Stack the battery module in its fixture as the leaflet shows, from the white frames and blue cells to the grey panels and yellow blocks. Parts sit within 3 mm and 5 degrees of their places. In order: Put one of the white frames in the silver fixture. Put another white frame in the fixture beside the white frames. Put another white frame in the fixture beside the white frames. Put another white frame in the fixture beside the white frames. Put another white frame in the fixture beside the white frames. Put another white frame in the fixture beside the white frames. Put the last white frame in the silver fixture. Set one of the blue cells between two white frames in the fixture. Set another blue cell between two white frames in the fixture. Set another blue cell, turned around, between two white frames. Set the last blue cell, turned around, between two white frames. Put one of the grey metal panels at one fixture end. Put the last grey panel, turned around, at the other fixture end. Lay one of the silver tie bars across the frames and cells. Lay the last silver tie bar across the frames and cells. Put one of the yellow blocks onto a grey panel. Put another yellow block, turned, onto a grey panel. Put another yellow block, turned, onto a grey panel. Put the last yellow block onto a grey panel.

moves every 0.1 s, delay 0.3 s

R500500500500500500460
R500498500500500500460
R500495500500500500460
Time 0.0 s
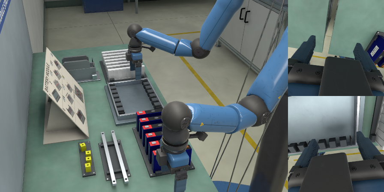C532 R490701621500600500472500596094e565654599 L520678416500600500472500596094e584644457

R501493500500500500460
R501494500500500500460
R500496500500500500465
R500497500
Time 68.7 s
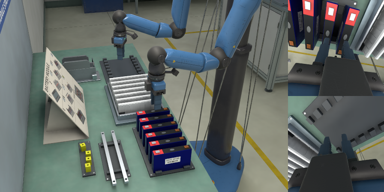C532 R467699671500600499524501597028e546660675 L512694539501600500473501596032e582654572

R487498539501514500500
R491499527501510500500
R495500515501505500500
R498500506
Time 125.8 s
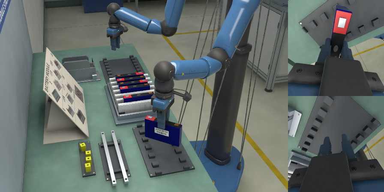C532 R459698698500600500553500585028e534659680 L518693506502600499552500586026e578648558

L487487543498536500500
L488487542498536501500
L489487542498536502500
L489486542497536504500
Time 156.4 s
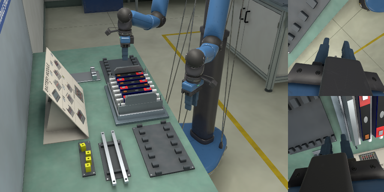C532 R475690649497600496508497400024e520657710 L549700545500600500565500576033e583657617

R485504550501515500500 L498500499500499501500
R485504550501515500500
R485504550501516499500
R484505550502516499500
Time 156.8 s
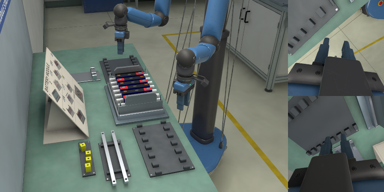C532 R467692674497600496481496402024e527660724 L543700545500600500560500580033e579656615

R484505550502515499500
R484504550501516499500
R484504550501516499500
R484504549502515499500
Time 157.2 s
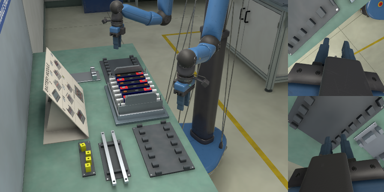C532 R461694693498600498461497408024e530661728 L543700545500600500560500580033e579656615

R484504550502516499500
R484504550501516499500
R483504550501515500500
R483504550501515500500
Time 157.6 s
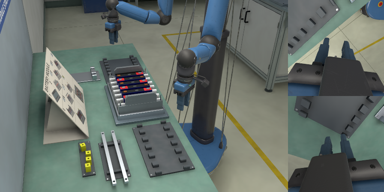C532 R454695715499600499440499420024e530661729 L543700545500600500560500580033e579656615

R484504550501516500500
R485504548501515500500
R486504543501513500500
R489502532501510500500
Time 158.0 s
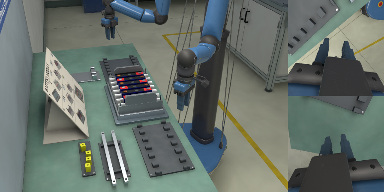C532 R447697740500600499421499439024e523660731 L543700545500600500560500580033e579656615

R493501520501506500500
R497500510501503500500
R500500503500501500500
R500500500
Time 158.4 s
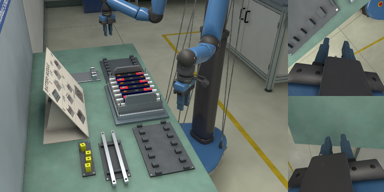C532 R442699753500600499413500451024e518659734 L543700545500600500560500580033e579656615

hold
hold
hold
B501502498
B501507493
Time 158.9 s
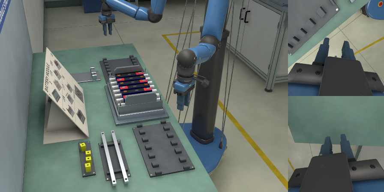C532 R442699755500600500412500453024e517659735 L543700545500600500560500580033e579656615

B502515487
B503523480
B505531473
B506538466
L501501498 B507544461
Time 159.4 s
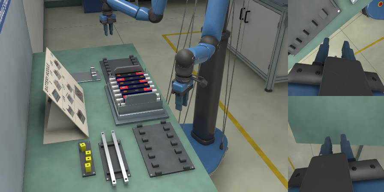C532 R445699755500600499411500455024e521659731 L540700543500600499562500579033e579656609

B508548456
B509553452
B510557448
B511560446
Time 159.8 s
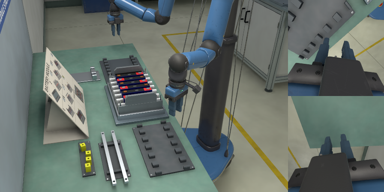C532 R460699753500600499406500465024e533659720 L531700531500600500570500571033e576656592

B511561444
B511563443
B511563443
B511561445
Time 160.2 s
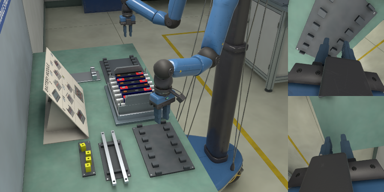C532 R477699748500600499402500479024e544659708 L516700519500600500579500561033e571656575

B511558447
B510555450
B509552453
B508546458
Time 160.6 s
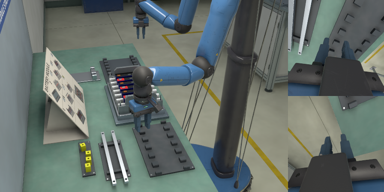C532 R498699738500600500400500496024e556659687 L496700506500600500589500546033e560656552

B506540463
B505534469
B504528475
B503520482
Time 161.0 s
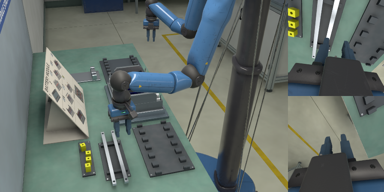C532 R513699728500600500401500511024e564659669 L478700498500600500595500532033e547656535

B501512489
hold
hold
hold
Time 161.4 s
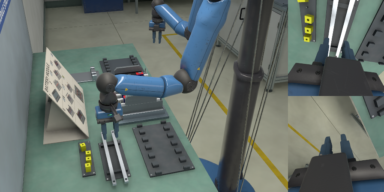C532 R521698721500600500402500519024e567659659 L467700495500600500597500525033e540656526

hold
hold
hold
hold
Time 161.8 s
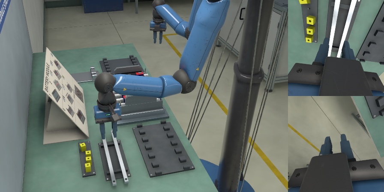C532 R522699721500600500402500519024e567659658 L467700495500600500597500524033e539656526

hold
L500506500
L499514499
L497525497
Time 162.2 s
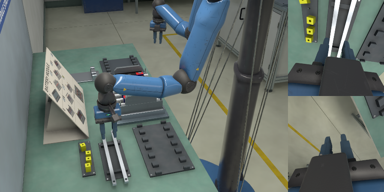C532 R522699721500600500402500519024e567659658 L467700495500600500597500524033e539656526

L496534496
L496538495
L496536495500499500500
L498527498
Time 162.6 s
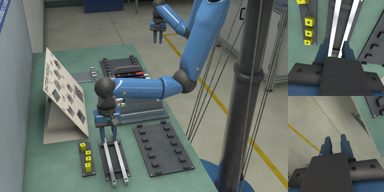C532 R522699721500600500402500519024e567659658 L466706495500600500597500524033e539656525

L500517500
L500508500
L500502500
hold
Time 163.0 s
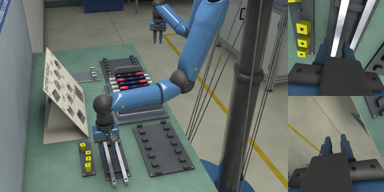C532 R522699721500600500402500519024e567659658 L464722493501600500597499525033e537656524

hold
hold
L500500500500500500473
hold
hold
